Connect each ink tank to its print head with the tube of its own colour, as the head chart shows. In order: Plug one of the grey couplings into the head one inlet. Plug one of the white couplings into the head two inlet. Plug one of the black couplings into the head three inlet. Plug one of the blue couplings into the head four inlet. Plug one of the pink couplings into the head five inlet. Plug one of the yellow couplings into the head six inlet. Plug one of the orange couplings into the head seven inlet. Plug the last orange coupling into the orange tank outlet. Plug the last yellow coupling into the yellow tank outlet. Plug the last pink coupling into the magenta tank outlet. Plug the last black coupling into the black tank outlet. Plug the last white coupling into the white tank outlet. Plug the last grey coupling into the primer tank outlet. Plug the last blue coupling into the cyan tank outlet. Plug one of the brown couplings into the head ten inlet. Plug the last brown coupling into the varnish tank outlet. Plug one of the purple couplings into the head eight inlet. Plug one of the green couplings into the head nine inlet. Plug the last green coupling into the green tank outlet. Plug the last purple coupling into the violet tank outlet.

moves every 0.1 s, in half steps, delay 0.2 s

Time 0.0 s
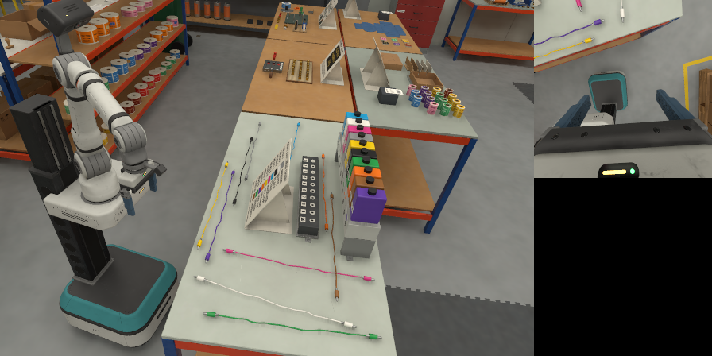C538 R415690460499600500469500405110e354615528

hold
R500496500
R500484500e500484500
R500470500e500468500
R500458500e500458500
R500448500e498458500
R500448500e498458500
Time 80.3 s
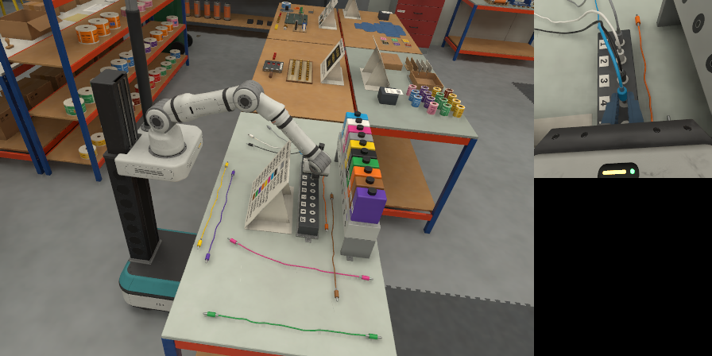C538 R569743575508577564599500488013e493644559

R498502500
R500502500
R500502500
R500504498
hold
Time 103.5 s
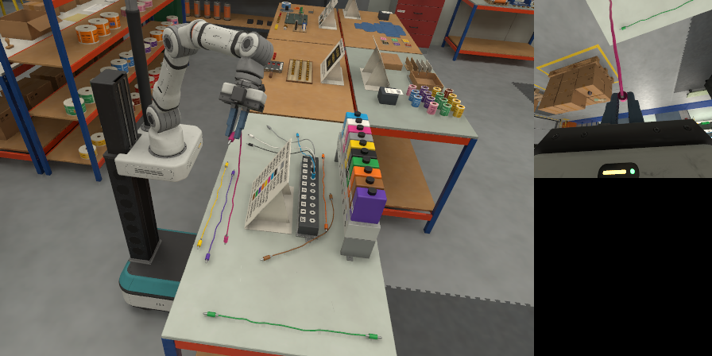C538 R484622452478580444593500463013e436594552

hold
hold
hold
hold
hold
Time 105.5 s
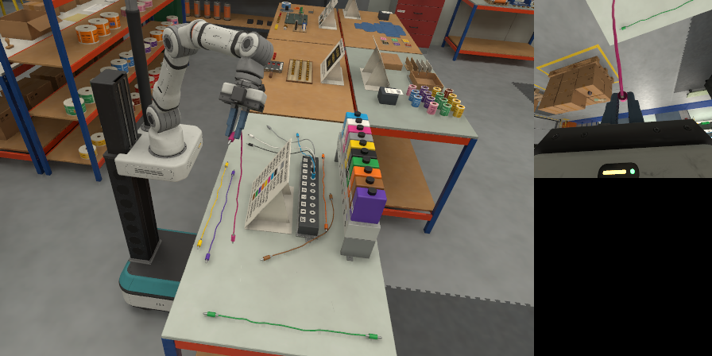C538 R484622452478580444593500463013e436594552

hold
hold
hold
hold
hold
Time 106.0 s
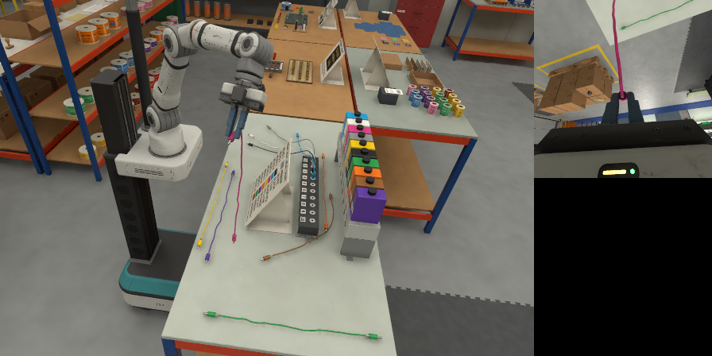C538 R484622452478580444593500463013e436594552

hold
hold
hold
hold
hold
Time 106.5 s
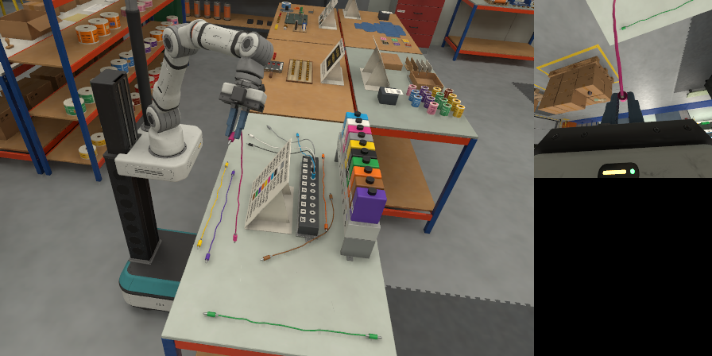C538 R484622452478580444593500463013e436594552

hold
hold
hold
hold
hold
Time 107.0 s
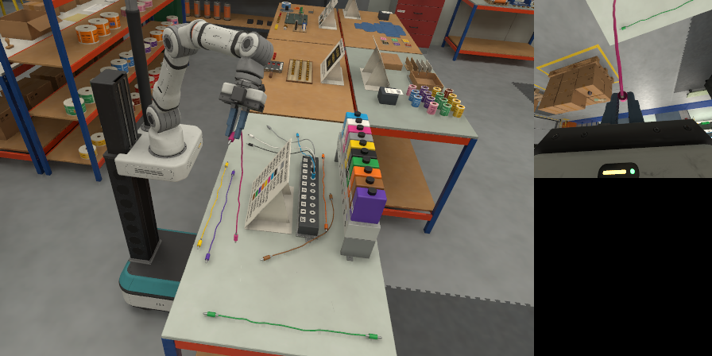C538 R484622452478580444593500463013e436594552

hold
hold
hold
hold
hold
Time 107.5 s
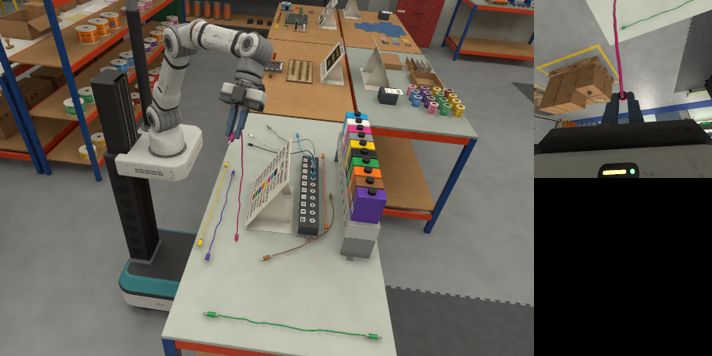C538 R484622452478580444593500463013e436594552

hold
hold
hold
R494500506500498498500
R486500516502494498500
R472500530502490500500
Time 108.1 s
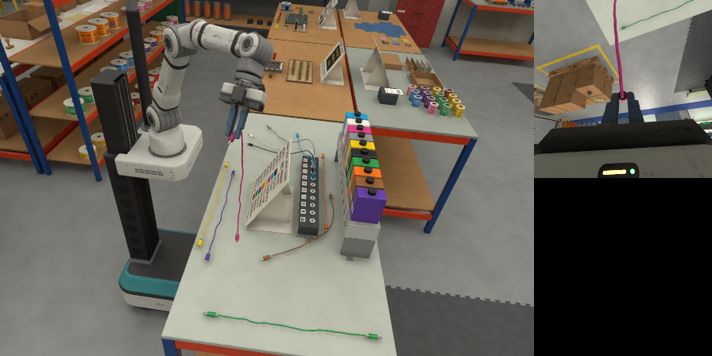C538 R484623452478580444593500463013e435594553

R464502538502488500500
R460502544502488498500
R460502548504488498500
R462502552504486500500
R468502556504486500500
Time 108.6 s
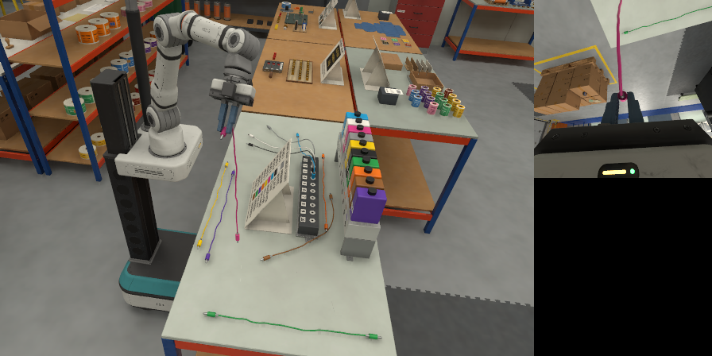C538 R477623460484580443596499471013e425588562

R481500574504490500500
R491500592502490500500
R499500608502490500500
R501500614502492500500
R503502610504492500500
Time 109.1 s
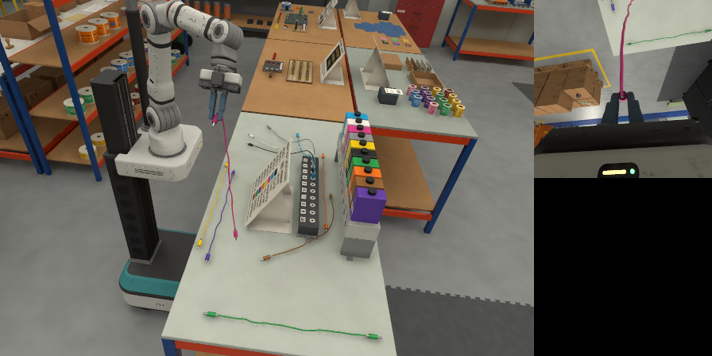C538 R471624482491582443599499484013e408583582

R505502606504492500500
R503502608504492500500
R503500612502490500500
R503500614502490500500
R503502614504492500500
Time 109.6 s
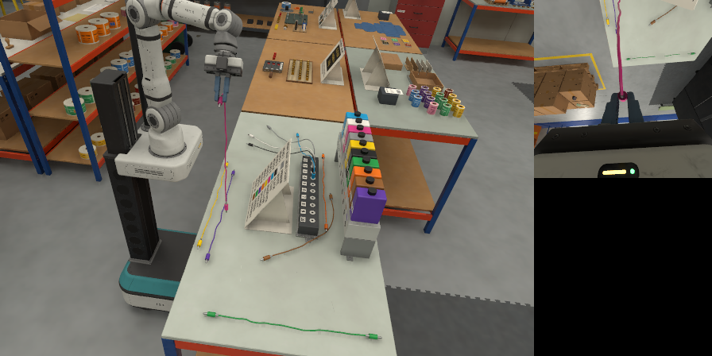C538 R472624512495582443600500491013e393584592

R505502612504492500500
R505500610504492500500
R505502612504492500500
R505502614504492500500
R509500614502490500500
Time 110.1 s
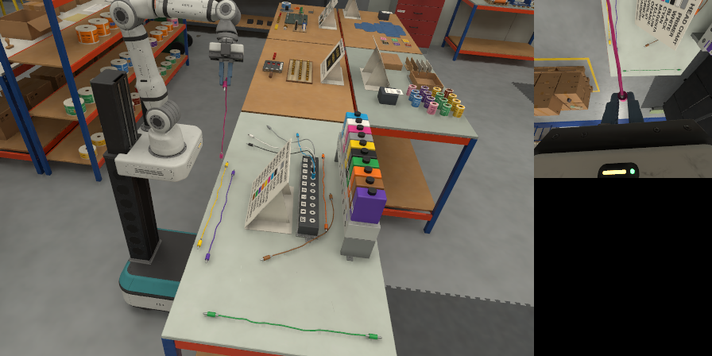C538 R473624542500583444600499500013e381586588

R515500612502490500500
R525500608504492500500
R537500606504494502500
R545500604504492502500
R547502604504492500500
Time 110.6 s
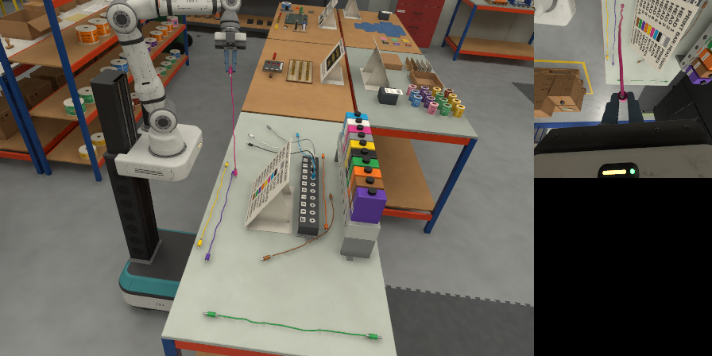C538 R477624572505584445600499508013e387585580

R545502604504492500500
R547502604504492500500
R547504606502492502500
R547504608502492502500
R547502608504490500500
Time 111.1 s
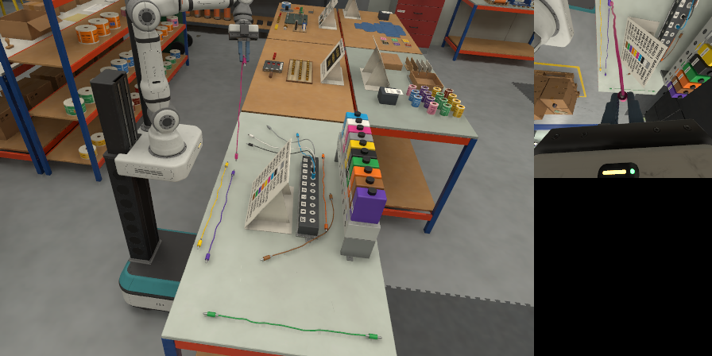C538 R489625599509585448599499516013e405583586

R549502608504490500500
R547502606502492500500
R547500604502492500500
R547502604502492500500
R545502604504492500500
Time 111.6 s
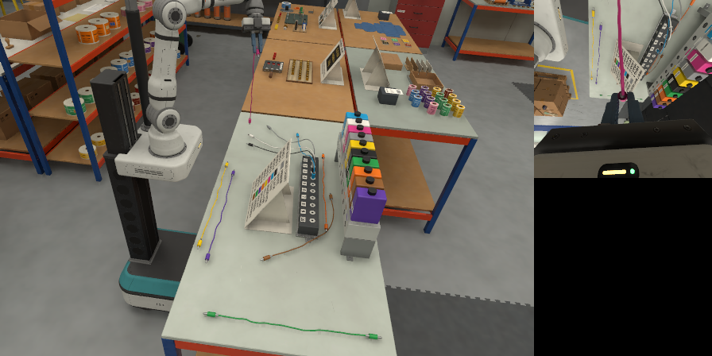C538 R502625627512586450597500524013e424586601

R545504596504492500500
R541504582502492500500
R538506566502494500500
R538508558504494500500
R538510554504494500500
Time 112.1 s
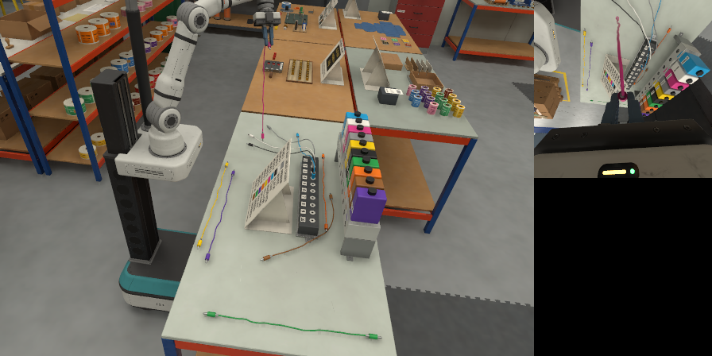C538 R512626650515587452595500530013e437594616

R536512550502494500500
R534516542502494500500
R532520528504496502500
R528526504506498502500
R526534482506498502500
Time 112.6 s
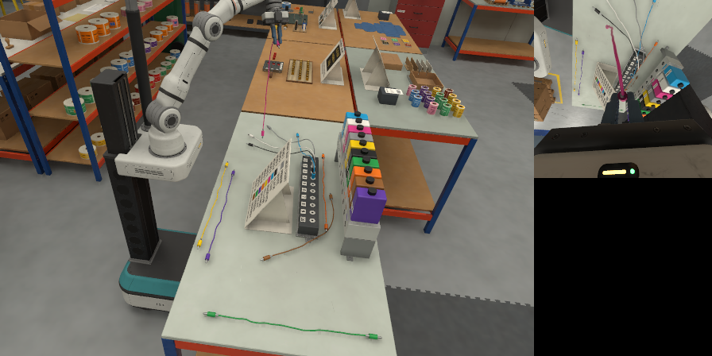C538 R523629665517588456593499536013e450606630

R522540466506498502500
R522542462506500502500
R520542462506500502500
R522542462506500502500
R524546454508502502500
